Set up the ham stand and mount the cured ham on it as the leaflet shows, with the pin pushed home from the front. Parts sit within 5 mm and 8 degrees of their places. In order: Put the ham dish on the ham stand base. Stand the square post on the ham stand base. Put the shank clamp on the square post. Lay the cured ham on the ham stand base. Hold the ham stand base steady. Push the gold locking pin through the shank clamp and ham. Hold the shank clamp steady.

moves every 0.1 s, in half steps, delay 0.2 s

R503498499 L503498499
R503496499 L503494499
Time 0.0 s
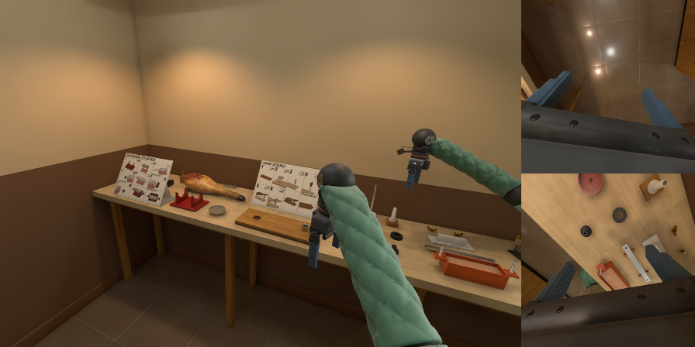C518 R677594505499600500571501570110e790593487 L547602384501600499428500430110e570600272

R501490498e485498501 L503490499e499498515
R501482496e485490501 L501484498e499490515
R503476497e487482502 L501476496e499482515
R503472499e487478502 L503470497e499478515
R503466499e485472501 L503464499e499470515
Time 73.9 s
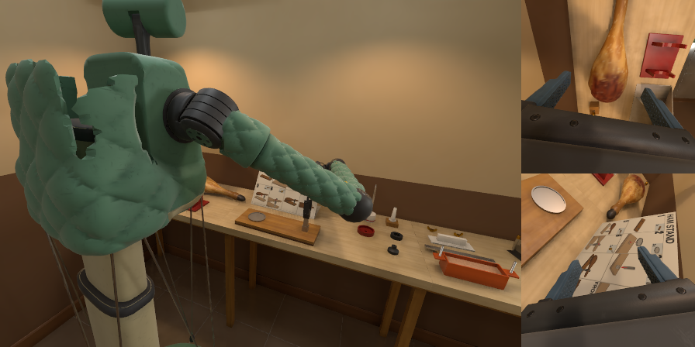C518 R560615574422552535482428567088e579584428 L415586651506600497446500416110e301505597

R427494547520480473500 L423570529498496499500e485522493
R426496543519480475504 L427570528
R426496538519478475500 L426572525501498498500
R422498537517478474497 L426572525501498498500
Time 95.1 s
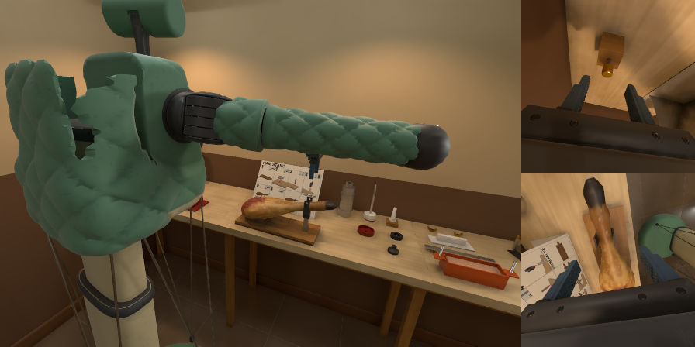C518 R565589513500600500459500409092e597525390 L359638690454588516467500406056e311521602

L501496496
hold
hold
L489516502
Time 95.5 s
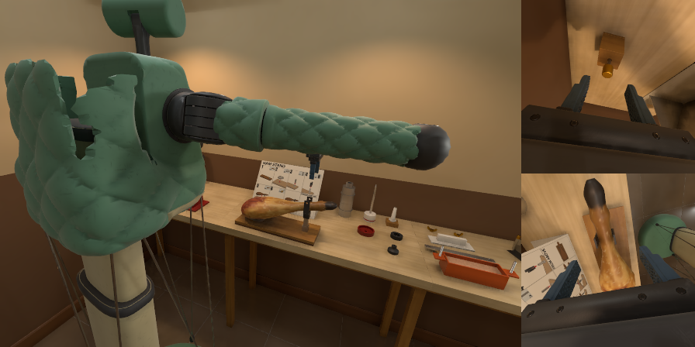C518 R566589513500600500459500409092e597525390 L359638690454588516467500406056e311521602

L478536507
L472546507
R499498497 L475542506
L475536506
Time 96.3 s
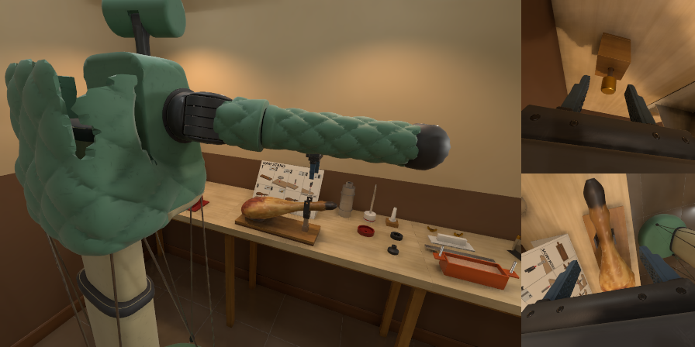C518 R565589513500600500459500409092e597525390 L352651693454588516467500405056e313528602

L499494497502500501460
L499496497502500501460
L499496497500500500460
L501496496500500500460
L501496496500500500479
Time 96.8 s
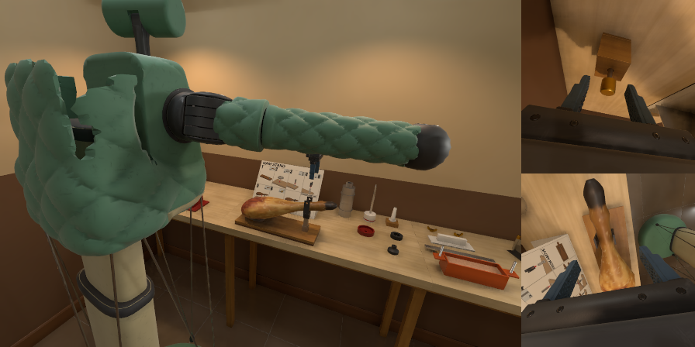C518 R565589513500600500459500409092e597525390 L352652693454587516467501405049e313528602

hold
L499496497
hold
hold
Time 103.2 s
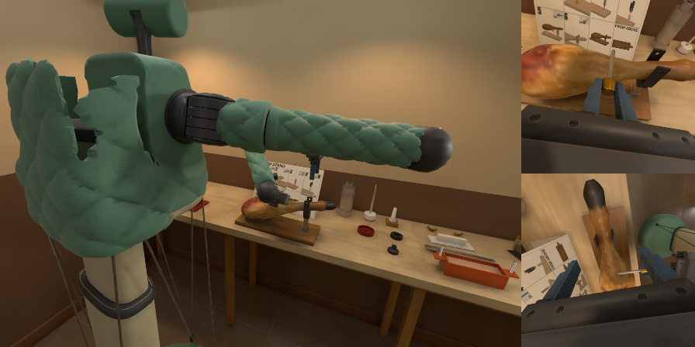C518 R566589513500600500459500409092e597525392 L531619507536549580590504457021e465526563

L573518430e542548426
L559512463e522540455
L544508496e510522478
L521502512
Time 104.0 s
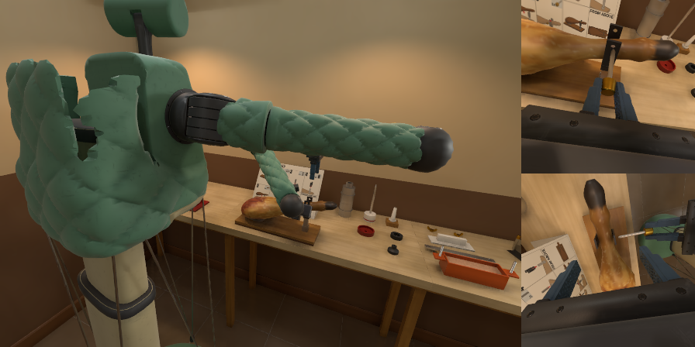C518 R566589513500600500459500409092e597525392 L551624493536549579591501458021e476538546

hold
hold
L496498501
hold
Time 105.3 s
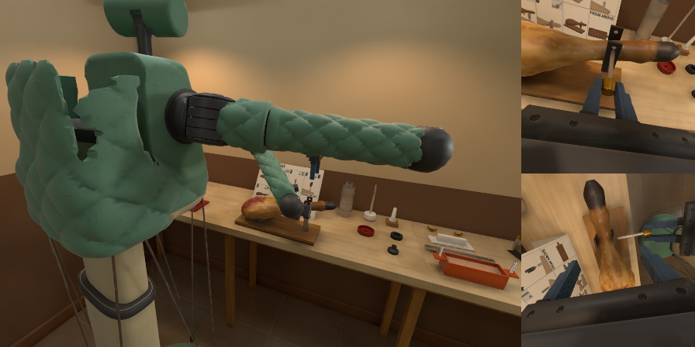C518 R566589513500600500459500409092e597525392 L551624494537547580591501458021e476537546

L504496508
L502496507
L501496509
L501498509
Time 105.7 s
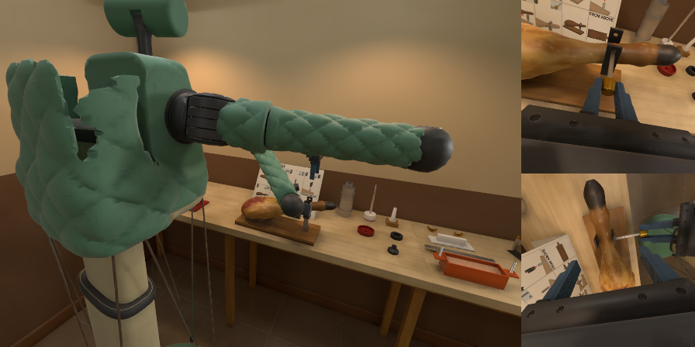C518 R566589513500600500459500409092e597525392 L552624496537548580591501458021e475537547

L501498509
L501496509
L503496510
L503496510
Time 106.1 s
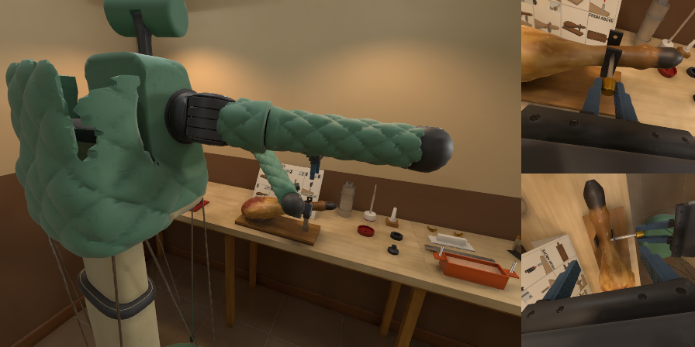C518 R566589513500600500459500409092e597525392 L553624498537547580591501458021e474537548

L501496509
L499496510
L501498511
L502498511
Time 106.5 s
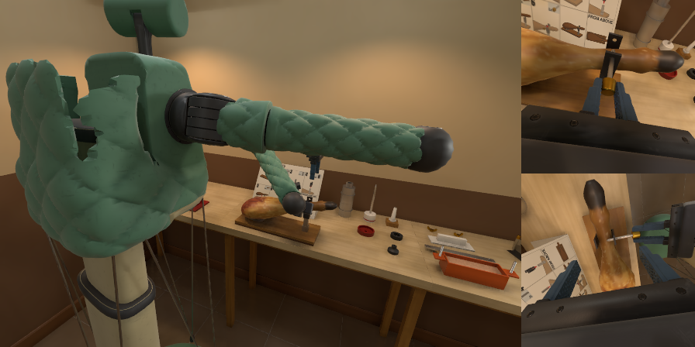C518 R566589513500600500459500409092e597525392 L554624500537548580591501458021e474536549

L503496510
L501496509
L501496511
L501496511
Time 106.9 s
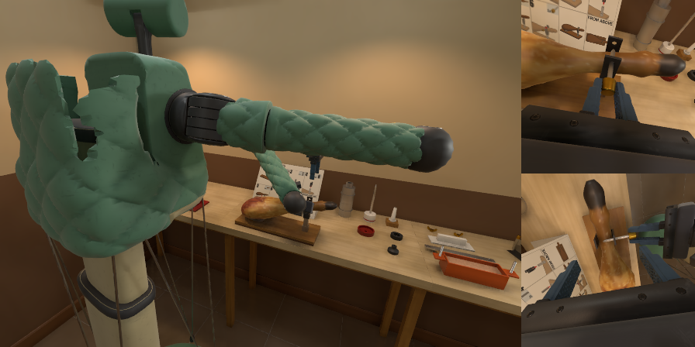C518 R566589513500600500459500409092e597525392 L555624502537547580591501458021e473536550

L502496511
L503496510
L501496509
L499496508
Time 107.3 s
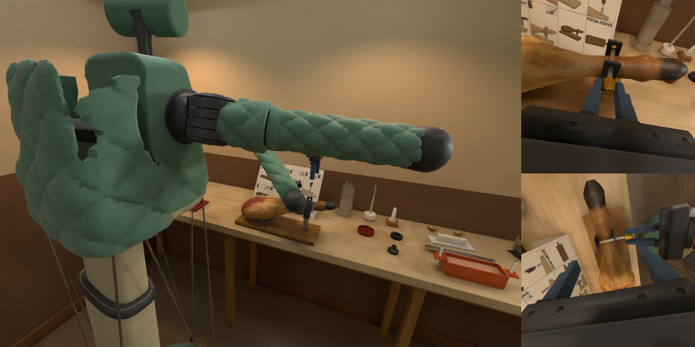C518 R566589513500600500459500409092e597525392 L556624505537547580591501458021e473535551

L501496509
L501496509
L501498509
L501498509
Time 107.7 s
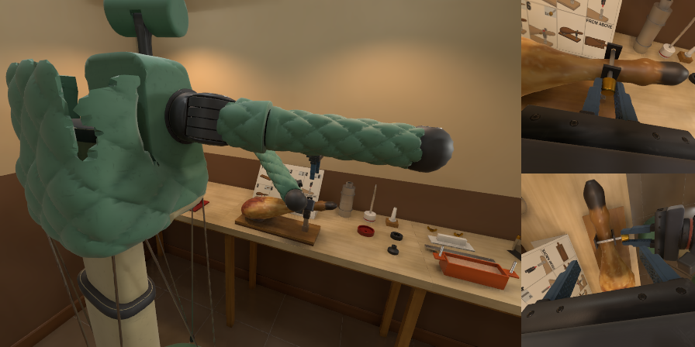C518 R566589513500600500459500409092e597525392 L557624507537547580591501458021e472535552

L501496511
L502496511
L503496510
L503496510
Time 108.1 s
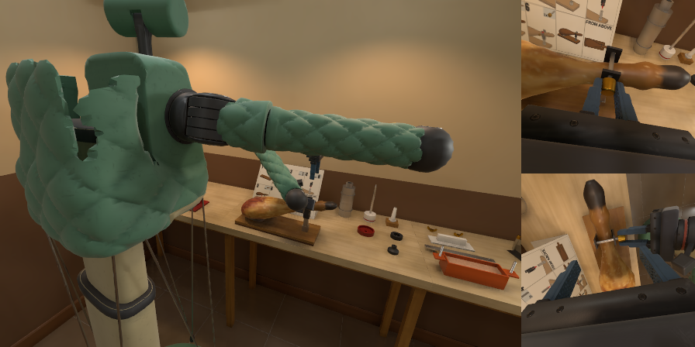C518 R566589513500600500459500409092e597525392 L558624509537547580591501458021e472534553

L500496506
L499496504
hold
hold
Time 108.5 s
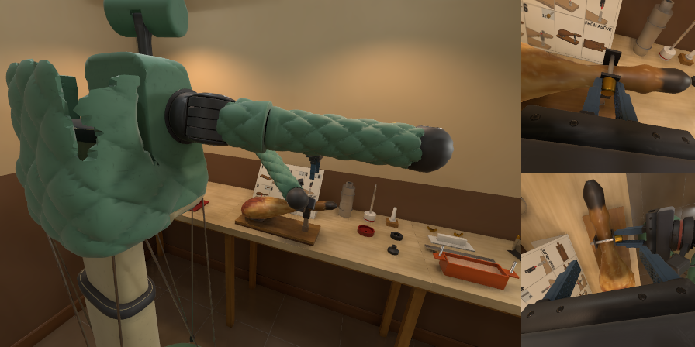C518 R566589513500600500459500409092e597525392 L559624511537548580591501458021e471534553

L497498501500500500535
hold
hold
hold
L496496499
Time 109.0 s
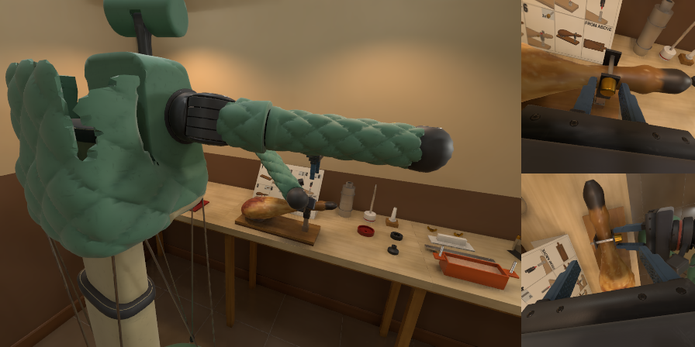C518 R566589513500600500459500409092e597525392 L559624511537548580591501458046e471534553

hold
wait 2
L489486482
L481474464
L473464449e515490480
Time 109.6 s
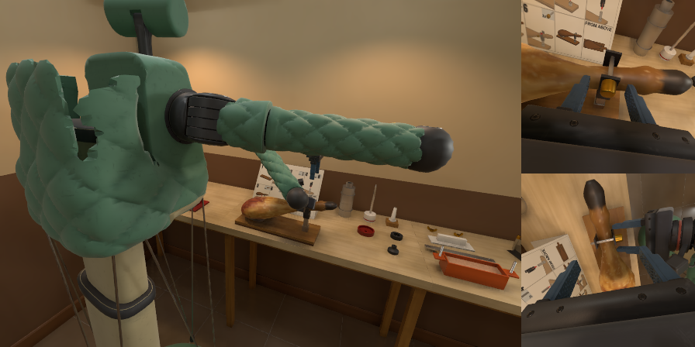C518 R566589513500600500459500409092e597525392 L559624511537548580591501458056e471534553

L470462445
L472466450
L476474460
L486484478
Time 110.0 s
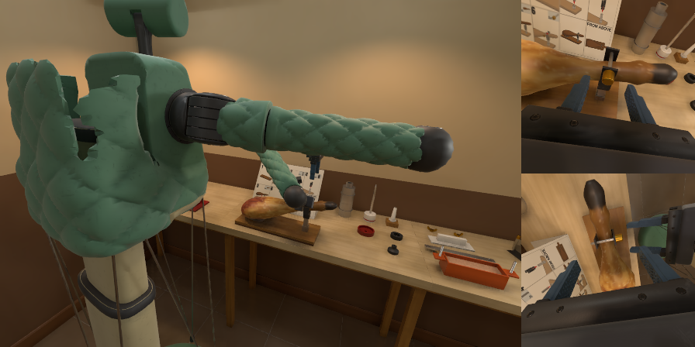C518 R566589513500600500459500409092e597525392 L555618502537548580591501458056e473531551

hold
L496498501
L496498501
hold
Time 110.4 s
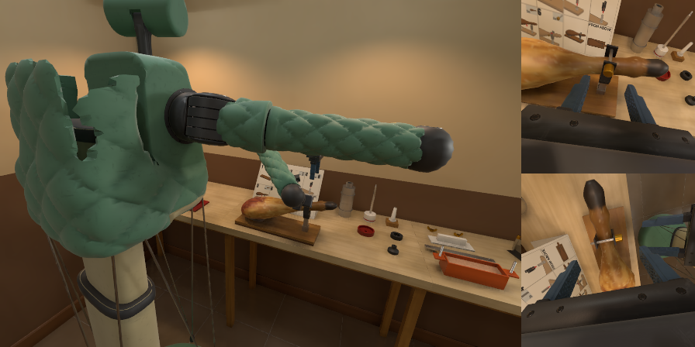C518 R566589513500600500459500409092e597525392 L552614497537548580591501458056e474531550

hold
hold
hold
hold
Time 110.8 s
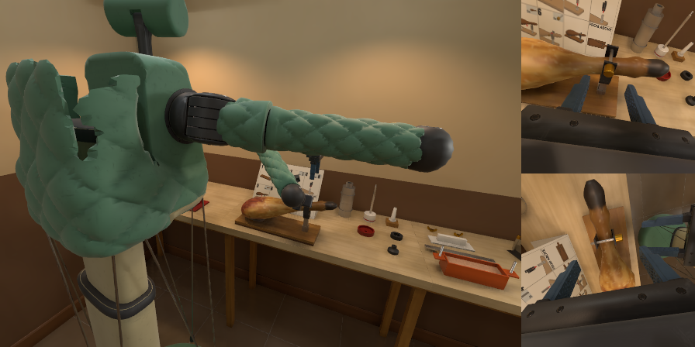C518 R566589513500600500459500409092e597525392 L552615497537548580591501458056e474531550

hold
hold
hold
hold
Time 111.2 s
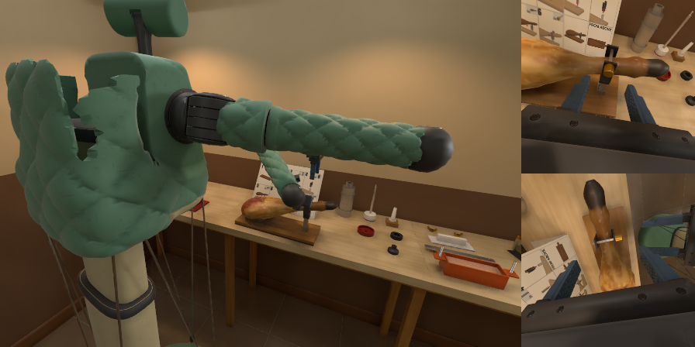C518 R566589513500600500459500409092e597525392 L552615497537548580591501458056e474531550

hold
hold
hold
hold
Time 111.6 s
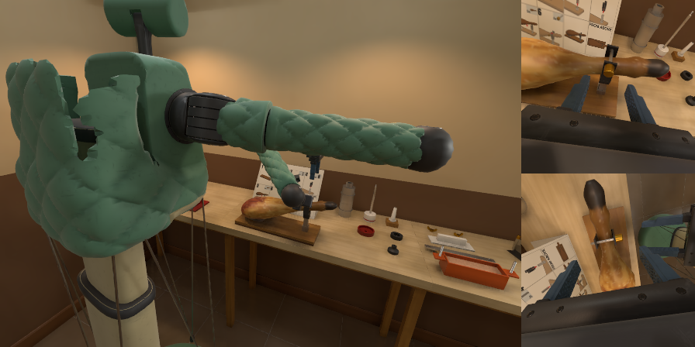C518 R566589513500600500459500409092e597525392 L552615497537548580591501458056e474531550

done
